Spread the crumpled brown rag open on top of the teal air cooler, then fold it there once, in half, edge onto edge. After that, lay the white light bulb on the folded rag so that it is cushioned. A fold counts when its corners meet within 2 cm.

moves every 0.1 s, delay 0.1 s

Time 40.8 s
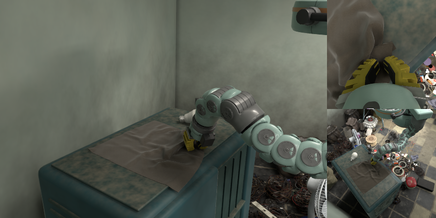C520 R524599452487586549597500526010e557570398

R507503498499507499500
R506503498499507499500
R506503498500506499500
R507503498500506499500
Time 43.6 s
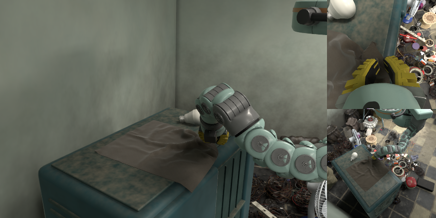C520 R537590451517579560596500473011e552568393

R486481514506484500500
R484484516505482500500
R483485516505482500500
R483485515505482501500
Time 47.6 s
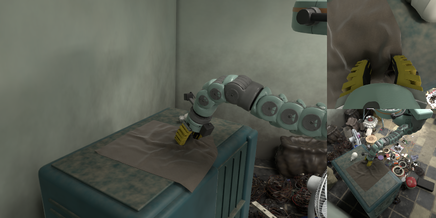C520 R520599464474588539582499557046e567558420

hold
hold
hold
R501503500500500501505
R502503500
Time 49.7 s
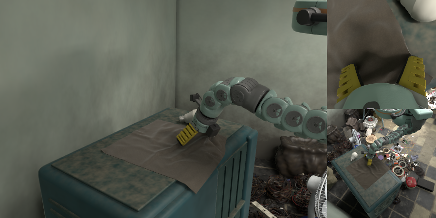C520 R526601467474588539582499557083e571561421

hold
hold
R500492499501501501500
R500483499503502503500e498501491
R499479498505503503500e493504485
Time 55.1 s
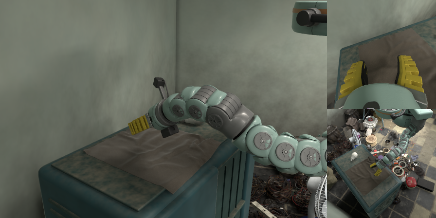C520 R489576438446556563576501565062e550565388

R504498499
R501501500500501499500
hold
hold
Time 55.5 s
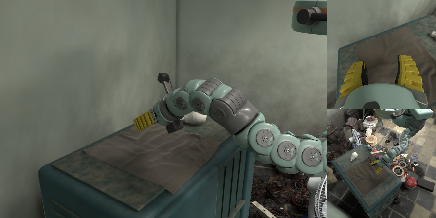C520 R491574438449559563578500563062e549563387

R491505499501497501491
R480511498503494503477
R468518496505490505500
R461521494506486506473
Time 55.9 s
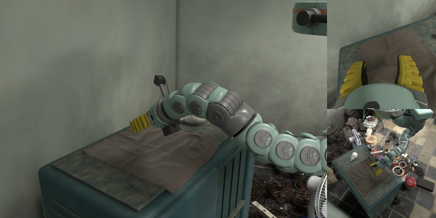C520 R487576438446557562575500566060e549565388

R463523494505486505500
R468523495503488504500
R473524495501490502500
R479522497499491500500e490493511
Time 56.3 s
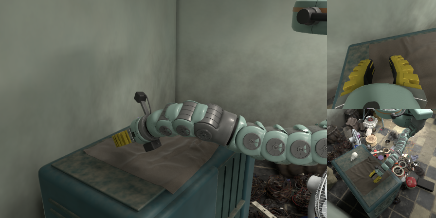C520 R472586436432549555563499578035e546567394

R486520498498493499500e491492508
R493517499498496499500
R498515499498499498500
R499514499
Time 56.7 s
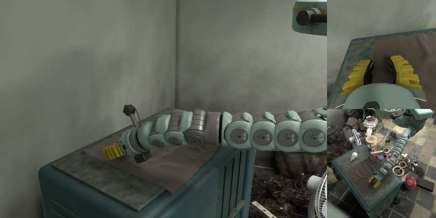C520 R465595435428551548555499583035e541563398

R500513500499500498500
R500507500499499499500
R501504500499499499497
R502504500
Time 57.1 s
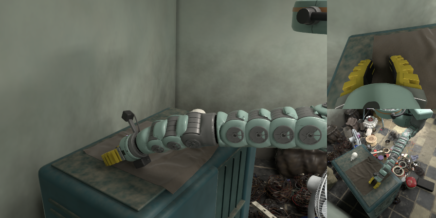C520 R465598435429552547555500584035e540562398

hold
hold
hold
R502504500500501499490
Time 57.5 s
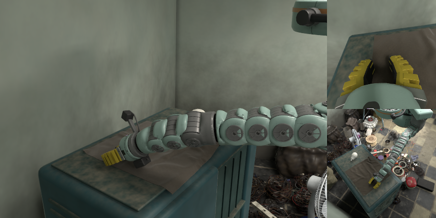C520 R464598435429553546555500584034e540562398

R502504500500501499490
R502504500500500500490
R502504500500500500490
R502504500500500499490
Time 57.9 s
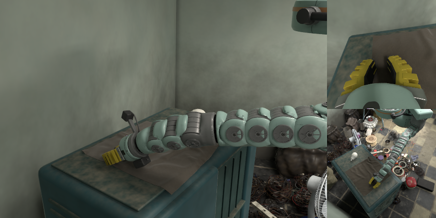C520 R464598435429552547555500584026e540562398

R502504500499500499490
R502504500499500499490
R502504500500500499491
R502504498500500499493
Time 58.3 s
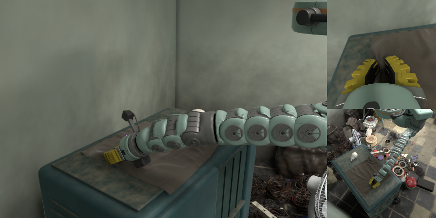C520 R465598436429553547555500584013e540562398

R502504498499500500495
hold
hold
hold
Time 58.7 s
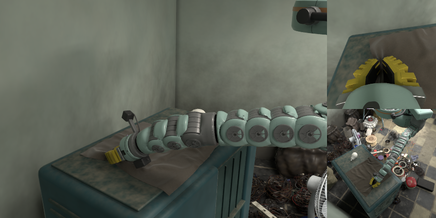C520 R465598435429552547555500584004e540562398

hold
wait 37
Re501507499
R501504500500500499500e500511496
Re500511495
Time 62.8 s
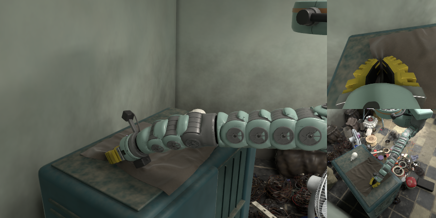C520 R465598435429552547555500584003e541563398

R502504499
Re501508497
R502504500
Re498506496
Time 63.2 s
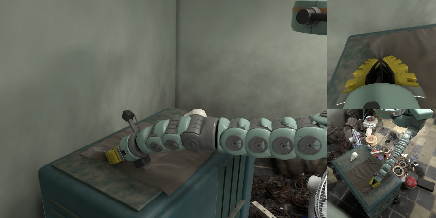C520 R465598435429552547555499584003e541567396

R502504500
hold
R501504500e497500495
Re496498493
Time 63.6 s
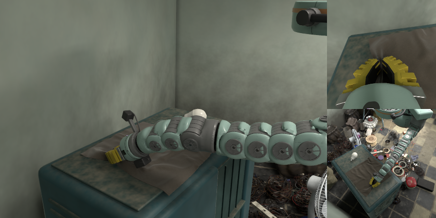C520 R465598435429553547555500584003e540568394

hold
R502504500e497495496
R502504499500500499500e496491494
R503497498500501500500e500498493
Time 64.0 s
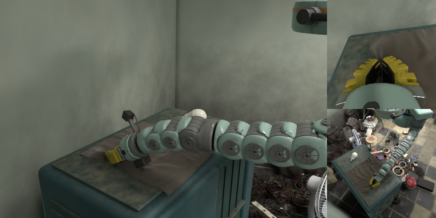C520 R465598435429552547555500584003e539566392

R505488497502501502500e506511492
R506479496503500504500e510514494
R507475494503499504500e512513497
R511476491e513511498
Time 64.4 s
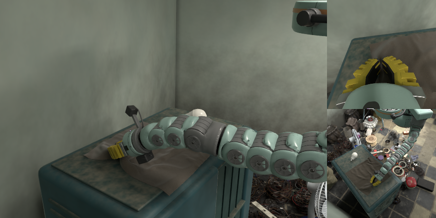C520 R467592434427549548555500583003e541570390

R515481487500500500500
R518487486499500498500
R519491485498500497500
R522497485497501496500
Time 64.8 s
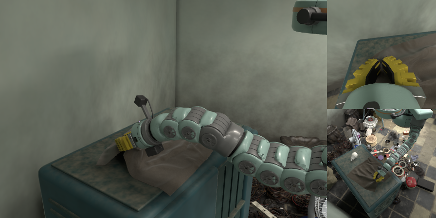C520 R474585428427549548555499584003e548575390

R523503485496501494500
R521510486495501493500
R519515487495501493500
R515519489495501494500
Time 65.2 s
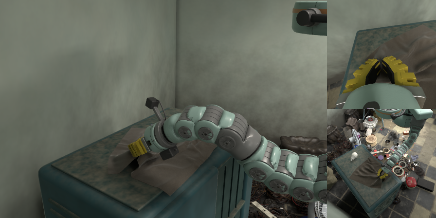C520 R485588421433559546556500583003e555579389

R510519493496501494500
R506516497497501495500
R503508499
hold
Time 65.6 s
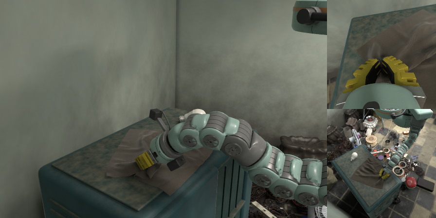C520 R488594419437564544557500582003e556581389

R500500500
hold
R500500500500500500529
hold
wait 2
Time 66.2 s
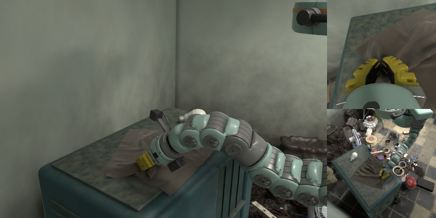C520 R488594419437564544557500582003e556581389

hold
hold
hold
hold
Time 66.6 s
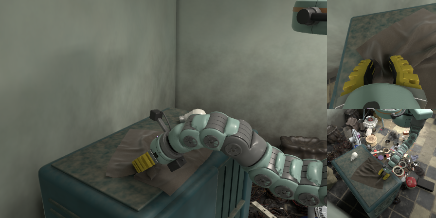C520 R488594419437564544557500582034e556581389

R499495499
R498487499501500501500
R495481498502499502500
R490481498502499503500
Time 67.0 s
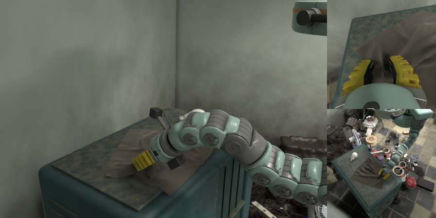C520 R487590419436563544557500582034e555579389

R480485498502498503500
R468491497502496504500
R466496496502496504500
R473497496502496504500
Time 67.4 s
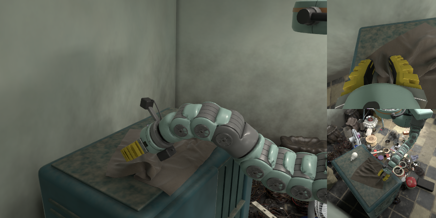C520 R479586418432560543554500584034e549575386

R484499497
R494499499
hold
hold
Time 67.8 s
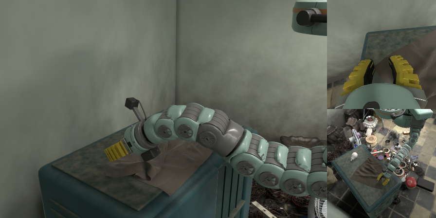C520 R471585417429556542551500586034e545572384

hold
hold
R495507501499500497500
R491514502497501494500
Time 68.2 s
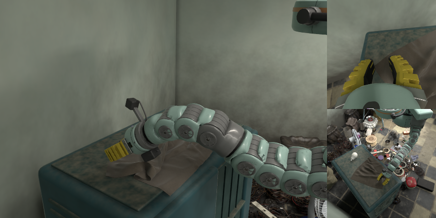C520 R470586418430558542551499586034e544571384

R490517502495501493500
R491517501496501494500
R495517499497501495500
R497514498
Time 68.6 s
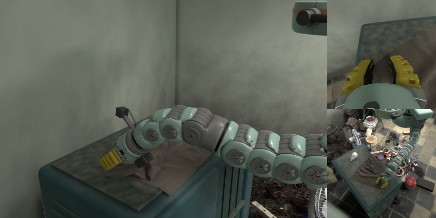C520 R467593418436566539552500585034e539566382

R500514499
R500513500
R500508500
R500502500
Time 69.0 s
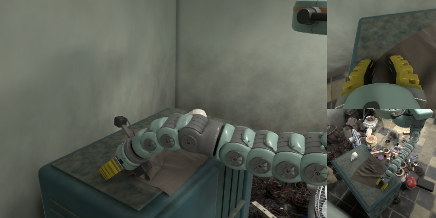C520 R466598418436567539552500585033e538566382

hold
hold
R501502500500500499490
R501502500500500499490
R501502500500500499490
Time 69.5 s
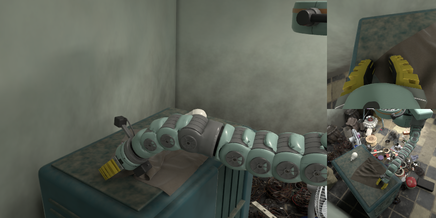C520 R466599418436567539552500585033e538566382

hold
R501502500500500500490
R501502500500500500490
R501502500500500499490
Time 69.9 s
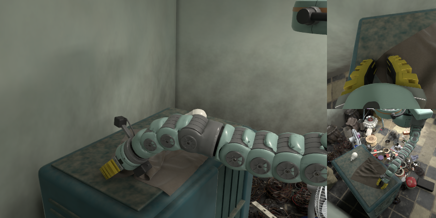C520 R466599418436567539552500585025e538566382

R501502500500500499490
R501502500500500499490
R501502500500500500491
R500502500500500500491
